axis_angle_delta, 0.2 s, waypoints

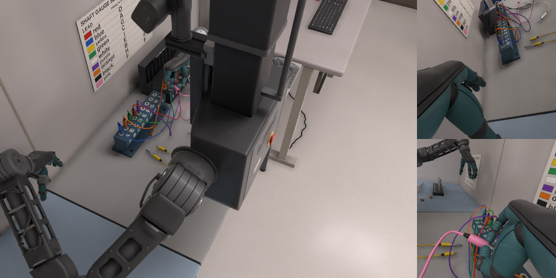R 349 -274 172, -17 50 -85, 57 75 33, 0, tips 20 36 106, 18 58 108, 6 45 63, -10 44 55. L 445 287 226, 0 0 -100, -34 94 0, 96, tips 15 12 123, 21 -106 124, 4 -106 125, -13 -107 122. Base. Camera -211 666 1148, 26 -60 -76, -90 -43 3

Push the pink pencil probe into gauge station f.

right position: -1.3 -1.2 -0.9; rotation: -0.32 -0.46 0.83 9.0; gripper: 0.0; thumb: 0.1 0.6 -0.3; index: 0.1 -0.5 -0.2; middle: 0.0 0.0 0.0
left position: 0.0 0.0 0.0
